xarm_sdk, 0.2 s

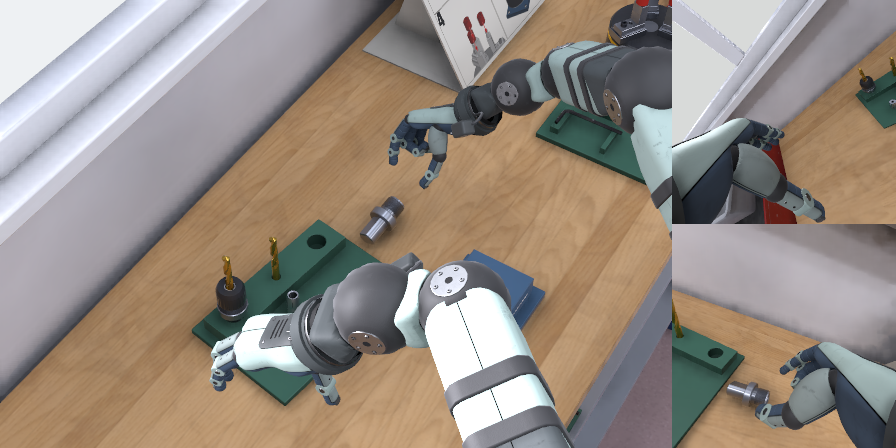R 538 -516 110, 19 44 -88, 88 -46 -4, 30, tips 13 10 104, 13 68 105, 5 36 63, -8 34 56. L 509 -18 347, 0 0 -100, -100 0 0, 81, tips 13 10 103, 18 -89 104, 3 -89 105, -11 -90 102. Base. Camera 258 470 1229, 23 -59 -77, -94 -35 -1
right.set_servo_cartesian([537.9, -516.3, 109.6, -177.1, -28.3, 61.0])
right.set_gripper_position(313)
right.move_thumb(12.9, 10.1, 104.3)
right.move_index(12.9, 68.5, 105.3)
right.move_middle(4.9, 36.2, 62.6)
right.move_ring(-8.3, 33.8, 55.6)
left.set_servo_cartesian([508.8, -18.4, 346.9, 179.9, 0.1, -90.0])
left.set_gripper_position(850)
left.move_thumb(12.6, 10.3, 103.3)
left.move_index(17.8, -89.0, 104.3)
left.move_middle(3.3, -89.5, 105.3)
left.move_ring(-10.6, -90.1, 102.1)
base.move(0.0, 0.0, 0.0)

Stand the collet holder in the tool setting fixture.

right.set_servo_cartesian([543.7, -523.3, 93.9, -177.7, -33.5, 64.3])
right.set_gripper_position(317)
right.move_thumb(12.5, 9.5, 104.4)
right.move_index(13.0, 68.7, 105.3)
right.move_middle(4.9, 36.2, 62.7)
right.move_ring(-9.0, 33.7, 55.7)
base.move(0.1, 0.0, 0.0)
